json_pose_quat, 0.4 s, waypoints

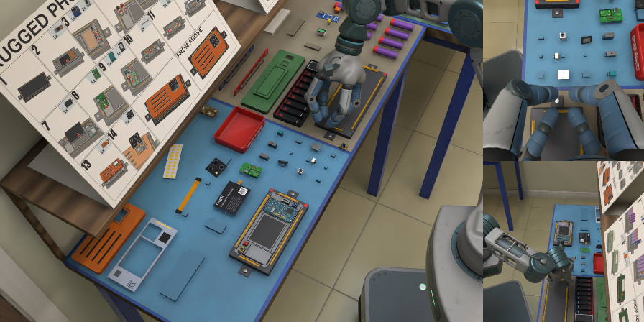R 394 -298 61, 22 45 -87, 37 -86 -35, 26, tips 0 -23 157, 23 0 157, 0 22 157, -23 0 157. Base. Camera 434 551 1061, 12 -58 -81, -99 -10 -8
{"arm": {"position": [0.394, -0.298, 0.061], "rotation": [0.210, -0.953, -0.160, -0.151], "gripper": 0.026, "thumb": [0.000, -0.023, 0.157], "index": [0.023, 0.000, 0.157], "middle": [0.000, 0.022, 0.157], "ring": [-0.023, 0.000, 0.157]}, "base": [0.000, 0.000, 0.000]}

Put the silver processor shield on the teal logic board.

{"arm": {"position": [0.400, -0.286, 0.059], "rotation": [0.210, -0.953, -0.159, -0.149], "gripper": 0.028, "thumb": [0.000, -0.024, 0.157], "index": [0.024, 0.000, 0.158], "middle": [0.000, 0.024, 0.157], "ring": [-0.023, 0.000, 0.158]}}
